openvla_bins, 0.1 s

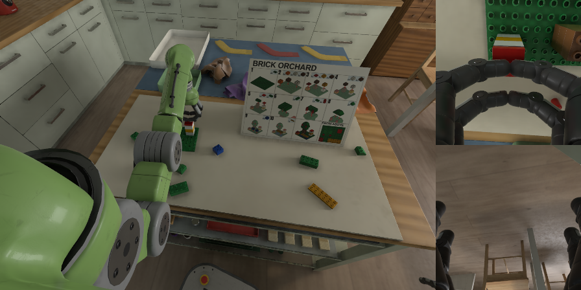R 593 451 523, 20 64 74, 28 -76 59, 126, tips 18 -74 147, 18 74 147, -18 74 147, -18 -74 147. L -117 -110 807, 0 61 79, -100 -6 5, 0, tips 19 8 131, 18 -6 131, -18 -7 131, -18 7 131. Base. Head 24 52. Camera 1515, 0 -61 -79

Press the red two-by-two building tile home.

128 128 128 128 128 128 255 128 128 128 128 128 128 128 128 128 128 128 128 128 130 130 128 128 128 0 128 127 127 128 129 127 128 129 127 128 127 127 128 128 128 128 128
